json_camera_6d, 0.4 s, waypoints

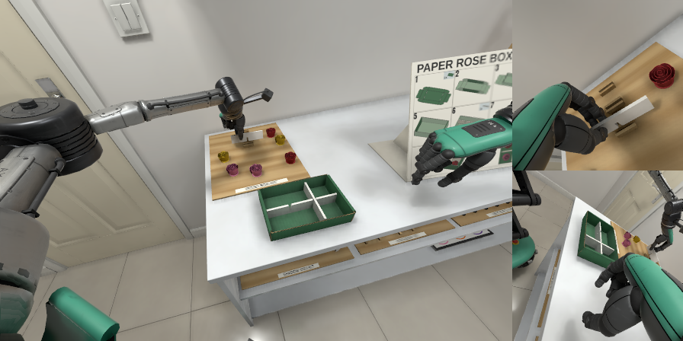R 369 22 388, -4 73 68, -100 -8 3, 25, tips 14 19 125, 15 75 125, 7 43 74, -10 40 66, -22 40 59. L -57 -128 669, 9 69 72, 22 69 -69, 1, tips 15 -39 124, 23 -55 125, 6 -56 125, -10 -40 59, -21 -40 53. Base. Head 23 29. Camera 1191, -10 -73 -68
{"right": {"position": [0.369, 0.022, 0.388], "rotation": [-0.076, 0.679, -0.730, -0.996, -0.082, 0.027], "gripper": 0.025, "thumb": [0.014, 0.019, 0.125], "index": [0.015, 0.075, 0.125], "middle": [0.007, 0.043, 0.074], "ring": [-0.010, 0.040, 0.066], "little": [-0.022, 0.040, 0.059]}, "left": {"position": [-0.057, -0.128, 0.669], "rotation": [0.972, -0.216, 0.093, 0.219, 0.687, -0.693], "gripper": 0.001, "thumb": [0.015, -0.039, 0.124], "index": [0.023, -0.055, 0.125], "middle": [0.006, -0.056, 0.125], "ring": [-0.010, -0.040, 0.059], "little": [-0.021, -0.040, 0.053]}, "base": [0.000, 0.000, 0.000], "head": [0.403, 0.510]}

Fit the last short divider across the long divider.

{"right": {"position": [0.370, 0.022, 0.388], "rotation": [-0.076, 0.679, -0.730, -0.996, -0.082, 0.027], "gripper": 0.025, "thumb": [0.015, 0.019, 0.125], "index": [0.015, 0.075, 0.125], "middle": [0.006, 0.043, 0.074], "ring": [-0.010, 0.041, 0.066], "little": [-0.022, 0.040, 0.059]}, "left": {"position": [-0.059, -0.143, 0.655], "rotation": [0.972, -0.216, 0.094, 0.219, 0.686, -0.694], "gripper": 0.000, "thumb": [0.016, -0.044, 0.123], "index": [0.023, -0.051, 0.123], "middle": [0.006, -0.054, 0.124], "ring": [-0.011, -0.043, 0.057], "little": [-0.021, -0.041, 0.052]}, "base": [0.000, 0.000, 0.000], "head": [0.403, 0.510]}
